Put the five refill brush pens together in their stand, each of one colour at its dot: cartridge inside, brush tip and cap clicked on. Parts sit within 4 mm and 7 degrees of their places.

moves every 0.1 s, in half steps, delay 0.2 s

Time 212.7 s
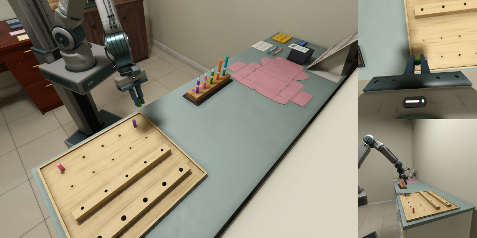C547 R464631386524595480426505433014e417516461

R590486575501472499500
R590486575501472499500
R590488578500470500500e523512531
R591486579500470500500e527516532
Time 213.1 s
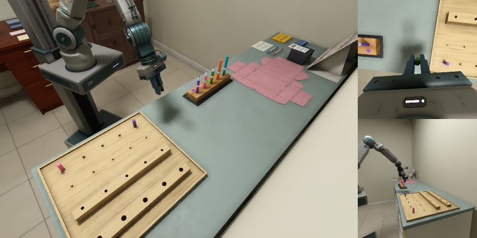C547 R484628401527595486442505419014e420517467

R594484580500472500500
R591484577501474499500
R587484575501474499500
R587486572500476500500
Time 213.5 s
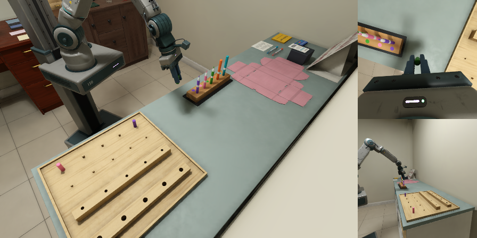C547 R504625418529595492460505409014e426521473

R588490574500478500500
R588490576501480499500
R585488579500480497500
R587488578499482499500e541544527
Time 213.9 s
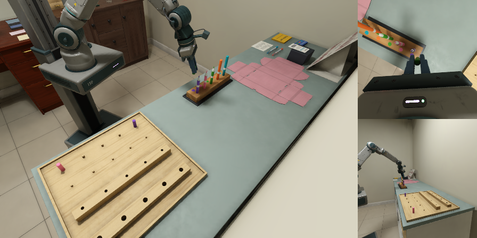C547 R524623433530595497475505403014e433528477

R588494574500486500500
R578506562
R559514547
R533518530
